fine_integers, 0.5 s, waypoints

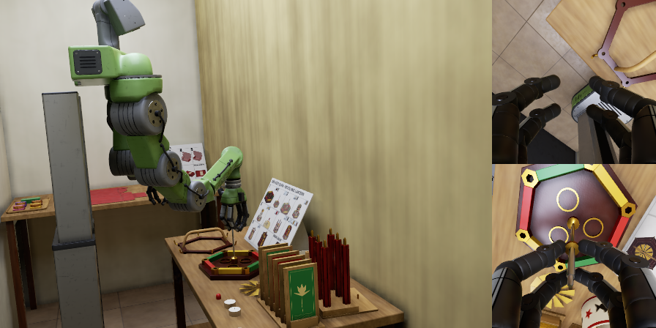R 428 156 162, 0 0 -100, 92 38 -1, 11, tips 18 -15 147, 18 12 146, -18 6 146, -18 -6 146. L 222 592 200, -1 0 -100, 71 -71 0, 30, tips 18 23 147, 18 -23 147, -18 -23 147, -18 23 147. Base. Camera -53 -1528 642, 30 94 -14, 95 -31 -6
42787,15616,16166,-17472,-26095,88,1060,1791,-1477,14662,1842,1183,14597,-1842,555,14566,-1842,-553,14566,22227,59226,20036,29019,11992,-102,2996,1842,2314,14688,1842,-2282,14659,-1842,-2282,14659,-1842,2281,14657,0,0,0

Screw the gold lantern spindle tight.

42926,15724,16147,-15981,-27041,102,1601,1781,-1781,14604,1842,1431,14635,-1842,815,14605,-1842,-813,14605,22247,59253,20018,29026,11994,-101,3006,1842,2299,14711,1842,-2319,14630,-1842,-2319,14630,-1842,2321,14629,5,-2,-1
